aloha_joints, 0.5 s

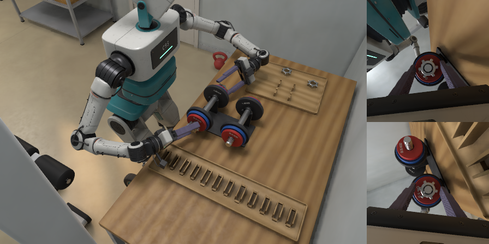R joints -19 34 22 125 108 -69 56, 371 -180 86, 39 89 -22, -50 1 -86, 70. L joints 44 49 -50 88 -41 86 -26, 379 110 85, -40 -89 -22, 50 -1 -87, 70. Torso joints 318. Base. Camera 713 -831 988, -33 56 -76, 87 49 -1
[0.764, 0.856, -0.864, 1.531, -0.713, 1.508, -0.449, 0.55, -0.336, 0.594, 0.377, 2.188, 1.882, -1.210, 0.985, 0.55, 0.318, 0.000, 0.000, 0.000]

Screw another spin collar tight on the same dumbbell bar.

[0.764, 0.857, -0.864, 1.532, -0.713, 1.507, -0.447, 0.12, -0.336, 0.596, 0.379, 2.190, 1.883, -1.210, 0.987, 0.12, 0.318, 0.000, 0.000, 0.000]
